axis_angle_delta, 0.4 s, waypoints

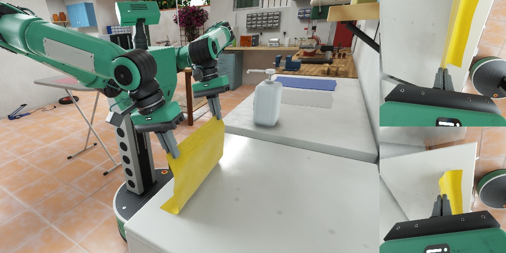R 585 -494 180, 26 13 -96, -96 -4 -27, 2. L 582 -244 180, 27 -8 -96, -96 -3 -27, 2. Camera 869 -847 456, -50 76 -42, 85 53 -6

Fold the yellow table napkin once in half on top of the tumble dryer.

right position: 4.9 0.1 -5.9; rotation: 0.14 -0.99 -0.07 2.9; gripper: 0.4
left position: 4.8 0.2 -5.9; rotation: -0.03 -1.00 0.01 2.5; gripper: 0.4
